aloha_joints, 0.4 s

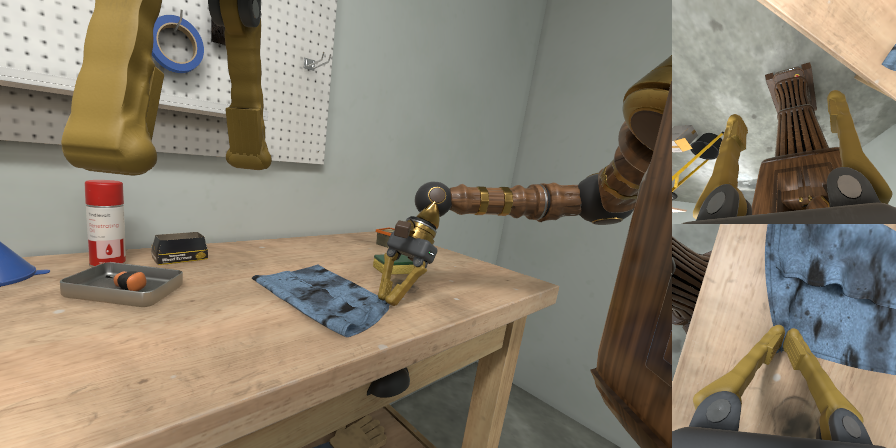R joints 134 121 37 115 -93 -66 -51, 308 -451 17, 31 36 -88, 77 -64 1, 2. L joints 146 -8 40 90 -20 -60 48, 429 -16 264, 0 0 -100, 0 -100 0, 100. Torso joints 467. Camera 330 146 265, 15 -97 -20, -98 -17 9
[2.546, -0.135, 0.700, 1.570, -0.342, -1.040, 0.837, 1.00, 2.332, 2.107, 0.638, 2.003, -1.627, -1.155, -0.889, 0.02, 0.467]

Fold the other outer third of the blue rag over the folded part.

[2.547, -0.132, 0.700, 1.568, -0.342, -1.043, 0.835, 1.00, 2.355, 2.012, 0.631, 2.089, -1.717, -1.192, -0.702, 0.00, 0.466]
